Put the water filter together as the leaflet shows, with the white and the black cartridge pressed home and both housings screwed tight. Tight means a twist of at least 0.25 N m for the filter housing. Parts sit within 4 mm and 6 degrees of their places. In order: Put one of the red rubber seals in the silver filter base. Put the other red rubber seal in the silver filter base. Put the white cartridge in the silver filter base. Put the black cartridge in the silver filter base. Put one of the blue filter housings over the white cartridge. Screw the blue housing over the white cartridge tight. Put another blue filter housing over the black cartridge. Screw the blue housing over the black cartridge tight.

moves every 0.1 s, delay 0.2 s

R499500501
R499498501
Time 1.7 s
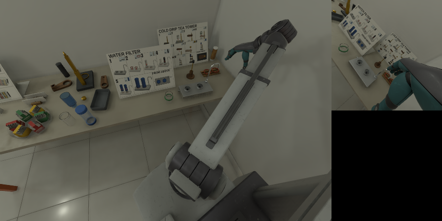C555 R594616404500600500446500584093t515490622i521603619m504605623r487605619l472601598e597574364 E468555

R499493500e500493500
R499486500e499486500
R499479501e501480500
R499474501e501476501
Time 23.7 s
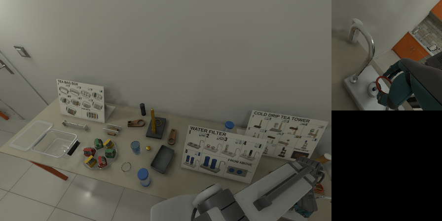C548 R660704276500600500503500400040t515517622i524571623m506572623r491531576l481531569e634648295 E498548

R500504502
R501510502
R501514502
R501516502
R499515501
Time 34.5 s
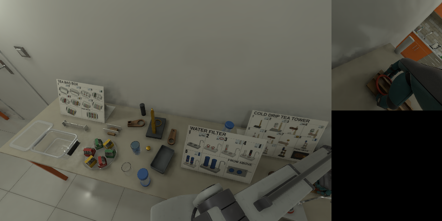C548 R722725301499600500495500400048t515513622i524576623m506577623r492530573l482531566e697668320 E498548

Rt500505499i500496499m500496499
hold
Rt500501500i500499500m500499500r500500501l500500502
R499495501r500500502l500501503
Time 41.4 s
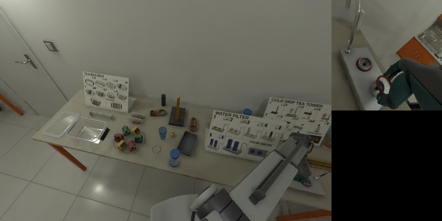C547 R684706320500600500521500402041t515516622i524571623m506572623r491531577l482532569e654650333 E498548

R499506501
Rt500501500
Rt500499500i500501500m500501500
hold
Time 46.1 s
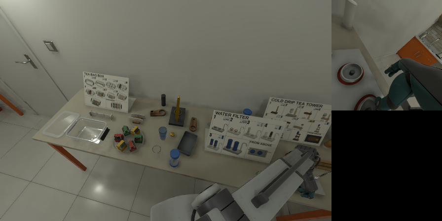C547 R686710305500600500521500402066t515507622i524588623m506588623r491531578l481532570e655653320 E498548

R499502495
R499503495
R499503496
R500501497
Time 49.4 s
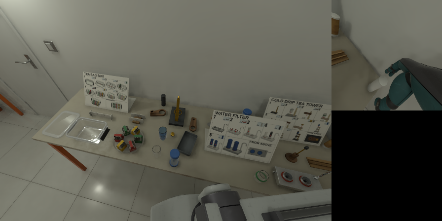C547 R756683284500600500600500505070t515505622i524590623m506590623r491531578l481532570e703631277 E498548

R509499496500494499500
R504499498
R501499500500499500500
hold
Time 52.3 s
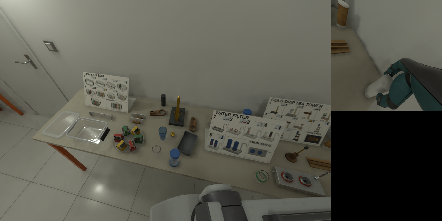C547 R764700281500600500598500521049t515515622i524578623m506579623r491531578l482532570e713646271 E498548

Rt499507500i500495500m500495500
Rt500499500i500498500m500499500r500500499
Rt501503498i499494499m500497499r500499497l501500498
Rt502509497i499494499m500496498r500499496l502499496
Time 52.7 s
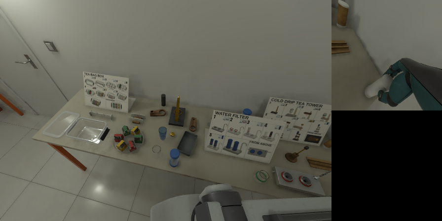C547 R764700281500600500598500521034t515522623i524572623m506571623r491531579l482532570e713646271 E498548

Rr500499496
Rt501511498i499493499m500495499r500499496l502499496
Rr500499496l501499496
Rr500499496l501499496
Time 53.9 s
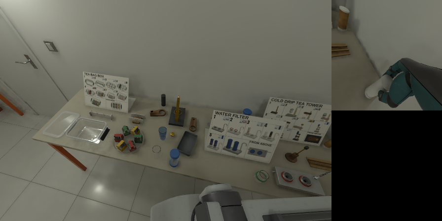C547 R762693282500600500598500521031t515522622i524568623m506567622r492528567l483530558e711640272 E498548

R451487517500496500500t503522493i498488497m499490496r500500497
R452488516500496500500
R451489517500495501500t503521494m499491497
R450490517500495501500
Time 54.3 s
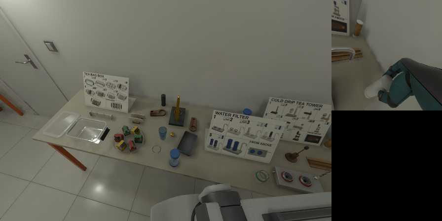C547 R745686288501600500597499526031t515522622i524568623m506567623r492528565l483531557e693634275 E498548

R450491518500496501500t502523493i499487498m500491497r500501498
R451491519500496501500
R451491519500495501500
R452493522500494501500t501522494
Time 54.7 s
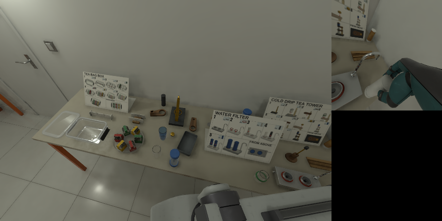C547 R724682295501600500595499532031t516522622i524569623m505567623r492528564l483531556e674630279 E498548

R455496526500493500500t501520494i498488497m500492497
R458499531501493500500t501518495i498489497m500493497
R458499533501492501500t502517496i498490498m500493498
R463500531500492501500
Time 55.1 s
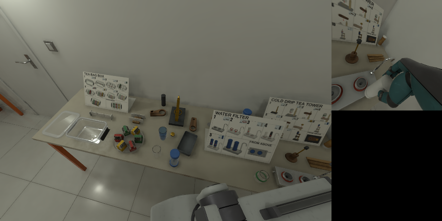C547 R704679304501600500592499540031t515522622i524568623m506567623r492529564l483531556e655627285 E498548

R469501527500493501500t502521494i498488498m500492497
R478501521500495501500
R486500514500496501500t502519495i499489498
R492500508t502518496i499490498m500493498
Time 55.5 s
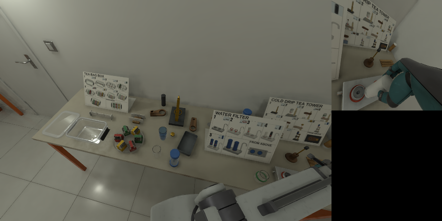C547 R689679316501600500587499550031t515521622i524568623m506567623r492529564l483531556e642627292 E498548

R495499504t502517496
Rm500494498
R499499502500499500500t502517496i498491498
Rt502516496
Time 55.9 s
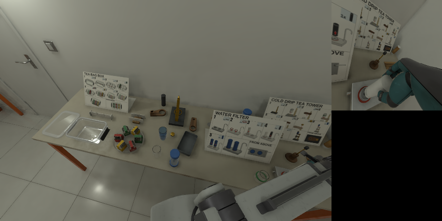C547 R685679320500600500585500553031t515521622i524568623m506567623r492529564l483531556e639627295 E498548

hold
Rt502518495
Rt502520495i499490498m500493498
Ri499489498
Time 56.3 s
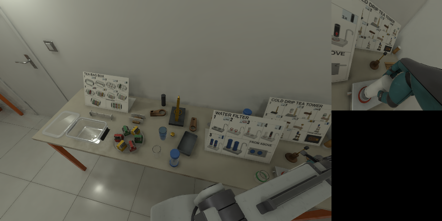C547 R685679320500600500585500553031t516521622i524568623m506567623r492529564l483531556e639627295 E498548

Rt502520494m500492497
Rt502519495
Rt502518495m500492497
hold
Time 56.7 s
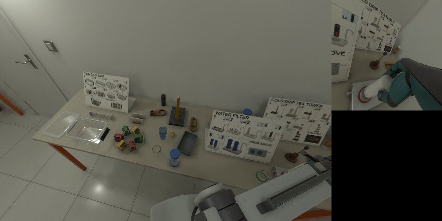C547 R685679320500600500585500553031t516522622i525569623m506567623r492529564l483531556e639627295 E498548

R500501501
hold
Rt501517496i498490498m500493498
hold
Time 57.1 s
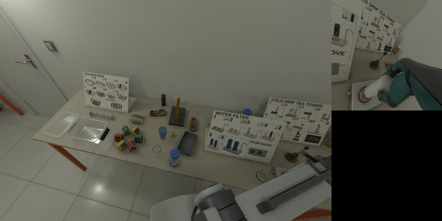C547 R685680320500600500585500553031t516522622i525568623m506567623r492529564l483531556e639627295 E498548

hold
R500504500
R500509499t502516496m499494498
R500514500
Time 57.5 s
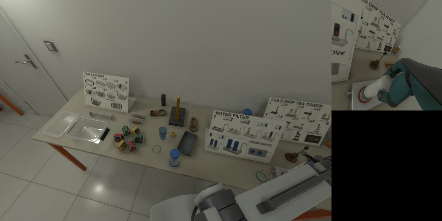C547 R685680320500600500585500553031t516521622i524568623m507567623r492529564l483531556e640627295 E498548

R499517500
R499515501
R499511501
R500508501
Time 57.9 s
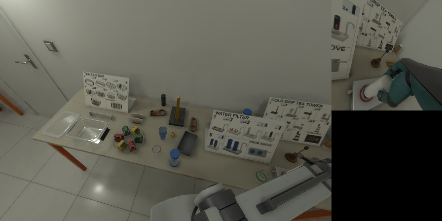C547 R685686320500600500585500553031t516521622i524568623m506567623r492529564l483531556e640632294 E498548

R500508501
R499508501
R499508501
R499510501t501517496
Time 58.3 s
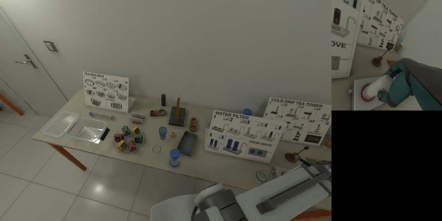C547 R685690320500600500585500553031t516521622i524568623m506567623r492529564l483531556e640635294 E498548

R500511501
R500511501t501519495i498489498m500493498
R500510501
Rt502520494m500492497
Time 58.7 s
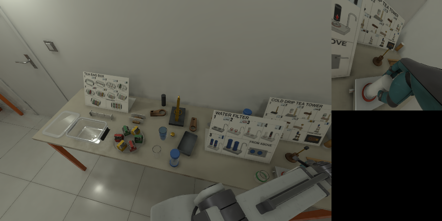C547 R685693320500600500585500553031t516521622i524568623m506566623r492529564l483531556e640638295 E498548

Rt501521494i499488497m500491496
Rt502522493i499487497m500490496
Rt502525492i498486496m500489496
R500507501500500500500t502529490i498484496m500487495
Rt503532489i497482496m500486495
Rt503533488i497481495m500485494
R500506501
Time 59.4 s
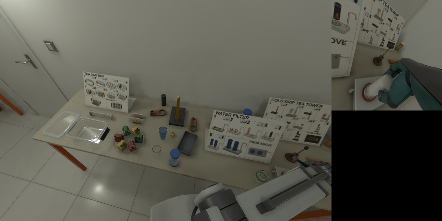C547 R685693320501600500585499553030t515522621i525568623m505566622r492529564l483531556e641638295 E498548

R500503501t503531489i498483495m500486495
R500499500t503529490i498484496m500487495
R500497500t502527492i498485497m500488496
R500496501t502525492i497486497m500489496
R500496501t502523493i497487497m500490496
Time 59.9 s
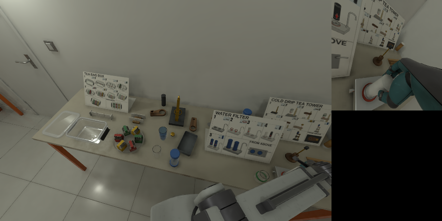C547 R685693320500600500585500553030t516522622i525568623m505566622r492529564l483531556e640638295 E498548

Rt501520495i498488498m500491497
Rt501517496i498490498m501493498
Rt501516496
R499497501t500512497i499493498m500495498r500500499
Rt500504499i500498500m499498499
Rt500501500i501500500m499500500r499500500l499500500
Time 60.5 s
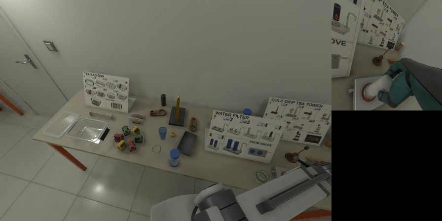C547 R685692320500600500585500553032t515521622i524568623m506566623r492529564l483531556e640637294 E498548

Rt500499500i500501500m500501500r499500500l500500499
Rr500500499l501500500
Rt500499500i500501500m500501500r501500500l501500500
Rt500497500i500503500m500503500
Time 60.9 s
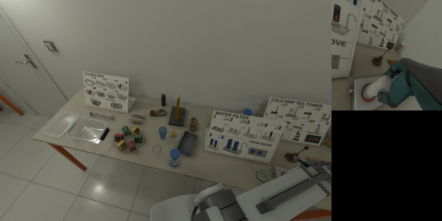C547 R685692320500600500585499553035t515519622i525570623m505568623r491529564l482531556e640637294 E498548

Rt500495500i500507500m500507500r500500503l500500502
Rt500494499i499510499m500510499l500500508
Rt500493499i499510499m501511499r499501509l500499509
Rt500492500i499510500m501511500l500501507
Rt500495500i500506500l500501504
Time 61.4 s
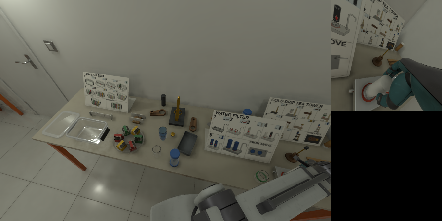C547 R685692320500600500585500553049t515514622i524579623m506577623r492529568l483531560e640637294 E498548

Rt500499500r500501503l500501502
Rr500501503l500501502
R500498501t499500500i500501500m500502500r500501503l500501502
R500488501t500499500l500501505
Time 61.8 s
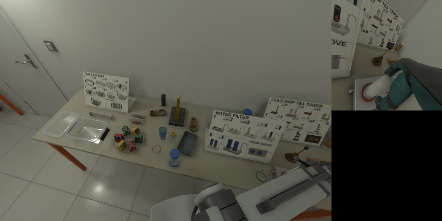C547 R685692320500600500585500553062t515509622i524586623m506586623r492530575l482531566e640637294 E498548

R499476502
R494464510500499500500l500500502
R488457519500497500500l500500501
R482458529500495500500
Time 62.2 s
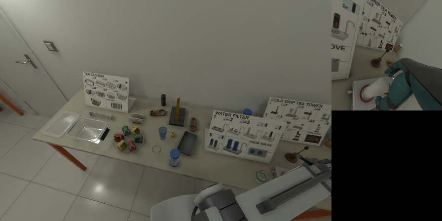C547 R685685320500600500585500553064t515508622i524587623m506587623r492531578l482532570e640633294 E498548

R477463536500494500500
R473467540500493500500
R472469541500493501500
R471471542500492501500
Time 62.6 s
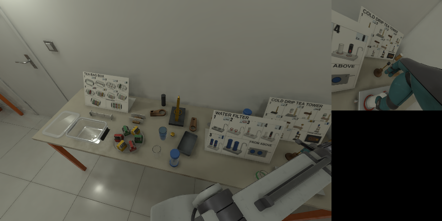C547 R677668333501600500581499559064t515508622i524587623m506587623r492531578l482532570e634619302 E498548

R469473542501492500500
R466477542501492500500
R464480541500492501500
R463482541500492501500
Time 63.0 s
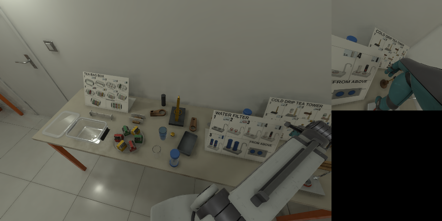C547 R664656350501600500574499568064t515508622i524587623m506587623r492531578l482532570e626609314 E498548

R462483541501492501500
R462486540501492500500
R461490540501492500500
R458494540500492501500
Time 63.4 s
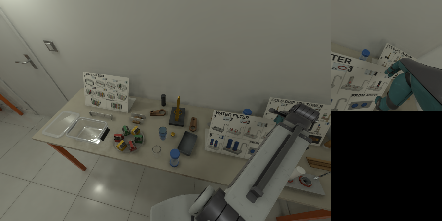C547 R649648367501600500565500576064t515508622i524587623m506587623r492531578l482532570e616603326 E498548

R457496540500492501500
R457497540501492501500
R457498540501493501500
R457500539500493500500
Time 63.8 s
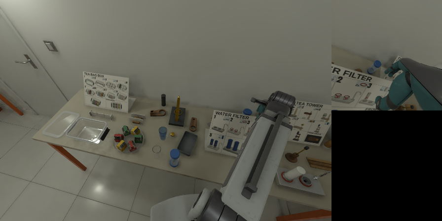C547 R631645383501600500556500583064t515508622i524587623m506587623r492531578l482532570e605600338 E498548

R457502538500493500500t500499500i500501500m500501500
R456504538501494501500
R456505538501495501500
R457506537501495501500
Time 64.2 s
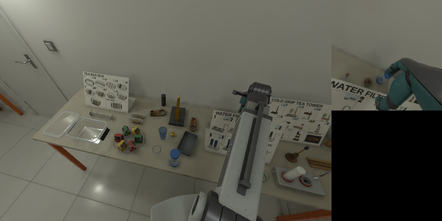C547 R613645399501600500548500588065t515508622i524588623m506588623r492531578l482532570e593599350 E498548

R459507533500495501500
R473505521
hold
R500500501501500500500
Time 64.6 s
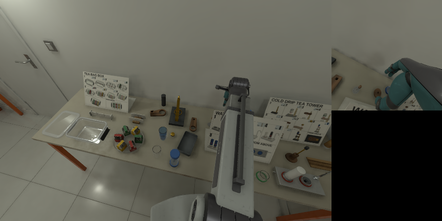C547 R595648414500600499542500591066t515507622i524588623m507588623r492531578l482532570e580601363 E498548

hold
hold
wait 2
R501501501
R502501501
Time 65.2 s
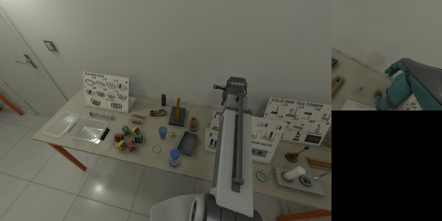C547 R594648414500600500542500591066t515507622i524588623m507588623r492531578l482532570e578602364 E498548

hold
hold
hold
R482505516500499500500
R464510532500497500500
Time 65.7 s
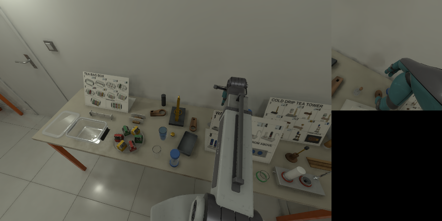C547 R595648414500600500542499591066t515507622i524588623m507588623r492531578l482532570e579602364 E498548

R456514538500496500500
R458515536500497500500t500499500i500501500m500501500
R457515535500497501500
R457514535
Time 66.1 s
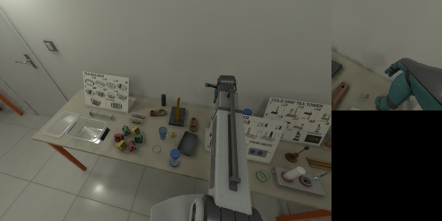C547 R583651424501600500539500592066t515507622i524588623m506588623r492531578l482532570e570604373 E498548

R456515535500498500500
R456515534501498500500t500499500
R456517532501498501500
R456518531500498501500m500501500
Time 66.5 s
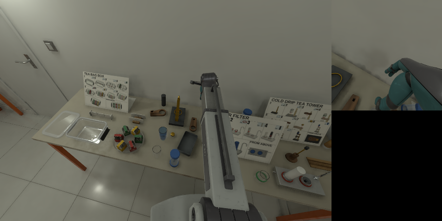C547 R565658439501600500536500593068t515507622i524589623m507589623r492531578l482532570e556609387 E498548

R456518529500498500500
R455519528i500501500
R454519527501499501500
R453519527501499501500
